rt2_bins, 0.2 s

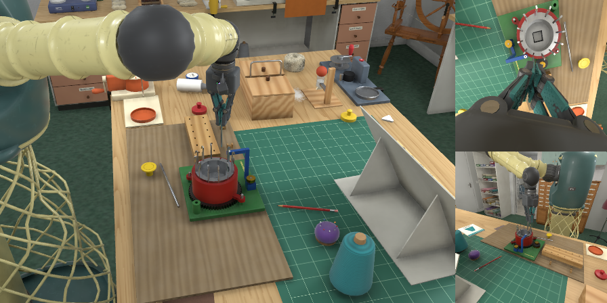R 627 -257 249, 0 0 -100, -77 64 0, 2. Base. Camera 218 -1276 919, 31 75 -58, 92 -38 0

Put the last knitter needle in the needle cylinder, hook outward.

0 127 128 120 128 128 128 255 128 128 128
